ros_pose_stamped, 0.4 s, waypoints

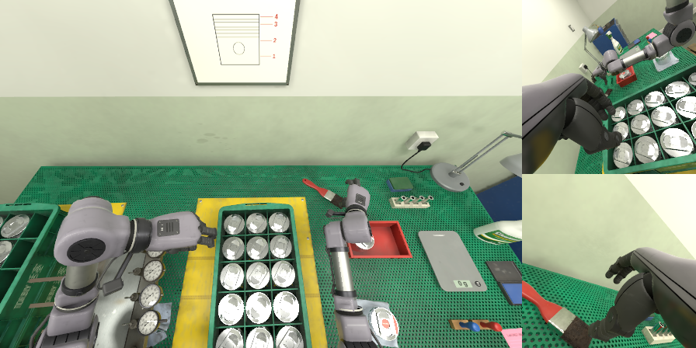R 567 -342 136, 46 -13 -88, 79 -39 47, 76, tips 15 1 124, 25 92 126, 5 92 125, -11 40 66, -27 38 60. L 330 150 333, 5 -17 -98, -26 95 -17, 28, tips 15 -26 125, 22 -69 125, 5 -68 125, -11 -40 66, -27 -38 59. Base. Head 0 58. Camera 229 0 829, 53 0 -85, 0 -100 0
right_pose: {position: {x: 0.5672, y: -0.3424, z: 0.1359}, orientation: {x: 0.816, y: 0.522, z: 0.167, w: 0.184}}
right_gripper: {position: 0.0761}
right_thumb: {thumb_x: 0.0152, thumb_y: 0.0012, thumb_z: 0.1242}
right_index: {index_x: 0.0246, index_y: 0.0923, index_z: 0.1255}
right_middle: {middle_x: 0.0050, middle_y: 0.0923, middle_z: 0.1254}
right_ring: {ring_x: -0.0113, ring_y: 0.0401, ring_z: 0.0662}
right_little: {little_x: -0.0271, little_y: 0.0377, little_z: 0.0596}
left_pose: {position: {x: 0.3302, y: 0.1504, z: 0.3332}, orientation: {x: -0.132, y: 0.987, z: -0.087, w: 0.013}}
left_gripper: {position: 0.0279}
left_thumb: {thumb_x: 0.0149, thumb_y: -0.0256, thumb_z: 0.1246}
left_index: {index_x: 0.0224, index_y: -0.0687, index_z: 0.1250}
left_middle: {middle_x: 0.0050, middle_y: -0.0683, middle_z: 0.1254}
left_ring: {ring_x: -0.0113, ring_y: -0.0398, ring_z: 0.0661}
left_little: {little_x: -0.0270, little_y: -0.0376, little_z: 0.0592}
base: {forward: 0.0000, left: 0.0000, turn_left: 0.000}
head: {pan: -0.002, tilt: 1.013}

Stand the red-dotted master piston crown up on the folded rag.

right_pose: {position: {x: 0.6164, y: -0.3264, z: 0.0834}, orientation: {x: 0.894, y: 0.448, z: 0.022, w: 0.015}}
right_gripper: {position: 0.0759}
right_thumb: {thumb_x: 0.0147, thumb_y: 0.0017, thumb_z: 0.1245}
right_index: {index_x: 0.0246, index_y: 0.0919, index_z: 0.1261}
right_middle: {middle_x: 0.0050, middle_y: 0.0917, middle_z: 0.1254}
right_ring: {ring_x: -0.0113, ring_y: 0.0402, ring_z: 0.0670}
right_little: {little_x: -0.0271, little_y: 0.0377, little_z: 0.0595}
left_pose: {position: {x: 0.3302, y: 0.1503, z: 0.3332}, orientation: {x: -0.131, y: 0.987, z: -0.087, w: 0.013}}
left_gripper: {position: 0.0277}
left_thumb: {thumb_x: 0.0153, thumb_y: -0.0260, thumb_z: 0.1243}
left_index: {index_x: 0.0226, index_y: -0.0687, index_z: 0.1250}
left_middle: {middle_x: 0.0050, middle_y: -0.0683, middle_z: 0.1255}
left_ring: {ring_x: -0.0114, ring_y: -0.0400, ring_z: 0.0654}
left_little: {little_x: -0.0272, little_y: -0.0377, little_z: 0.0590}
base: {forward: -0.0001, left: 0.0000, turn_left: 0.000}
head: {pan: 0.001, tilt: 1.012}
